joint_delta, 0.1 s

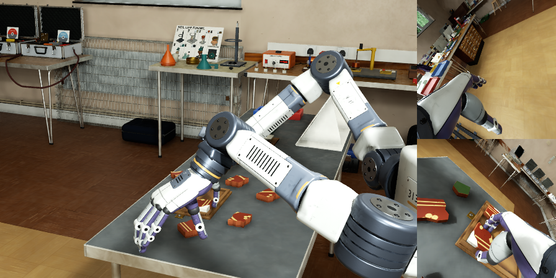R joints 2 123 -43 105 76 -18 60, 413 -623 31, 0 0 -100, 85 -52 1, 53, tips 15 12 125, 24 80 125, 6 80 125, -10 43 56, -22 42 51. L joints 105 2 -84 72 -112 88 -111, 619 -88 218, 0 0 -100, -100 0 0, 96, tips 15 12 123, 21 -106 124, 4 -106 125, -13 -107 122, -28 -104 102. Torso joints 516. Base. Camera 796 766 688, -26 -92 -30, -96 27 2

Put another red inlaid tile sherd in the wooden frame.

R500500500500500500500508t500496500i500505500m500505500r500497506l500498505 B500500500
